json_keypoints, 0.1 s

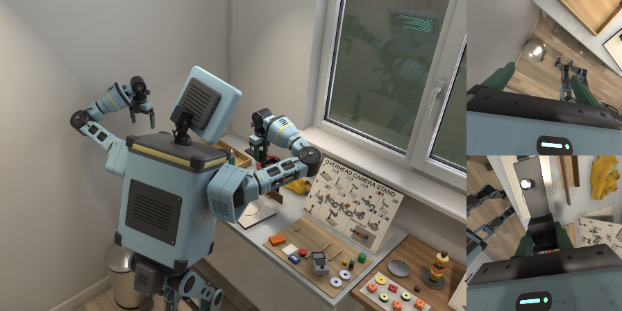R 439 -188 334, 0 -1 -100, 91 -42 0, 40. L 333 420 405, 0 1 -100, 1 -100 -1, 110. Base. Camera -996 -820 1370, 73 40 -55, 48 -88 0
{"right": {"points": [439.5, -186.8, 453.7, 412.3, -175.2, 333.6, 466.7, -200.1, 333.8]}, "left": {"points": [332.5, 418.8, 525.2, 333.2, 355.1, 404.5, 332.4, 485.1, 405.9]}, "base": [0.0, 0.0, 0.000]}

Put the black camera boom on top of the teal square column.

{"right": {"points": [449.1, -141.2, 474.7, 426.5, -131.6, 354.6, 471.7, -152.6, 354.8]}, "left": {"points": [332.4, 419.1, 525.1, 333.2, 355.3, 404.5, 332.3, 485.3, 405.7]}}
